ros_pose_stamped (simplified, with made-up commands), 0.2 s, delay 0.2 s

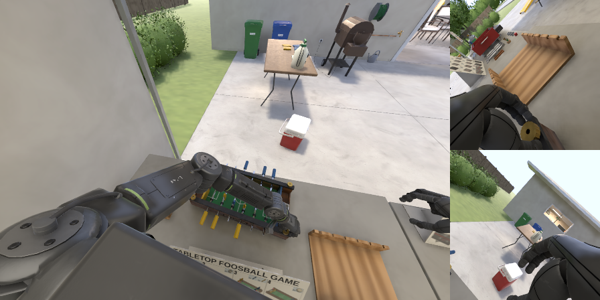R 427 -363 435, 38 14 -91, 86 32 41, 38, tips 12 14 105, 20 64 105, 5 65 105, -8 34 56, -18 33 50. L 376 -155 109, 0 0 -100, -2 100 0, 28, tips 13 -20 104, 20 -60 105, 6 -61 105, -9 -35 50, -18 -34 46. Base. Camera 126 26 821, 62 24 -75, 36 -93 0
right_pose: {position: {x: 0.4266, y: -0.3629, z: 0.4354}, orientation: {x: 0.560, y: 0.802, z: 0.171, w: 0.118}}
right_gripper: {position: 0.0378}
right_thumb: {thumb_x: 0.0124, thumb_y: 0.0140, thumb_z: 0.1046}
right_index: {index_x: 0.0202, index_y: 0.0641, index_z: 0.1053}
right_middle: {middle_x: 0.0052, middle_y: 0.0646, middle_z: 0.1051}
right_ring: {ring_x: -0.0081, ring_y: 0.0338, ring_z: 0.0557}
right_little: {little_x: -0.0175, little_y: 0.0330, little_z: 0.0499}
left_pose: {position: {x: 0.3759, y: -0.1551, z: 0.1090}, orientation: {x: 0.012, y: -1.000, z: 0.001, w: 0.002}}
left_gripper: {position: 0.0277}
left_thumb: {thumb_x: 0.0132, thumb_y: -0.0200, thumb_z: 0.1045}
left_index: {index_x: 0.0195, index_y: -0.0595, index_z: 0.1052}
left_middle: {middle_x: 0.0055, middle_y: -0.0612, middle_z: 0.1053}
left_ring: {ring_x: -0.0086, ring_y: -0.0351, ring_z: 0.0502}
left_little: {little_x: -0.0183, little_y: -0.0335, little_z: 0.0456}
base: {forward: 0.0000, left: 0.0000, turn_left: 0.000}

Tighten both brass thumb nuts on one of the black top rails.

right_pose: {position: {x: 0.4265, y: -0.3630, z: 0.4354}, orientation: {x: 0.560, y: 0.802, z: 0.171, w: 0.118}}
right_gripper: {position: 0.0374}
right_thumb: {thumb_x: 0.0125, thumb_y: 0.0137, thumb_z: 0.1046}
right_index: {index_x: 0.0202, index_y: 0.0642, index_z: 0.1053}
right_middle: {middle_x: 0.0049, middle_y: 0.0640, middle_z: 0.1050}
right_ring: {ring_x: -0.0081, ring_y: 0.0338, ring_z: 0.0552}
right_little: {little_x: -0.0174, little_y: 0.0330, little_z: 0.0500}
left_pose: {position: {x: 0.3737, y: -0.1547, z: 0.1611}, orientation: {x: 0.011, y: -1.000, z: 0.001, w: 0.002}}
left_gripper: {position: 0.0398}
left_thumb: {thumb_x: 0.0121, thumb_y: -0.0128, thumb_z: 0.1045}
left_index: {index_x: 0.0195, index_y: -0.0658, index_z: 0.1053}
left_middle: {middle_x: 0.0055, middle_y: -0.0653, middle_z: 0.1053}
left_ring: {ring_x: -0.0085, ring_y: -0.0343, ring_z: 0.0550}
left_little: {little_x: -0.0184, little_y: -0.0335, little_z: 0.0484}
base: {forward: 0.0000, left: 0.0002, turn_left: 0.000}
